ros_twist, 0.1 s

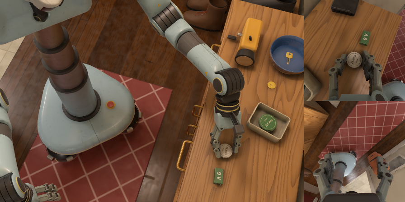R 512 -241 822, -2 0 -100, 0 -100 0, 104. L 634 329 848, 58 -21 -79, -35 -94 0, 43. Camera 787 -3 1847, -37 19 -91, 46 89 0

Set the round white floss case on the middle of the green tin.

right_twist: {linear: {x: 0.000, y: 0.000, z: 0.000}, angular: {x: 0.00, y: 0.00, z: 0.00}}
right_gripper: {position: 0.104}
left_twist: {linear: {x: -0.001, y: -0.008, z: 0.155}, angular: {x: 0.00, y: 0.00, z: 0.00}}
left_gripper: {position: 0.033}
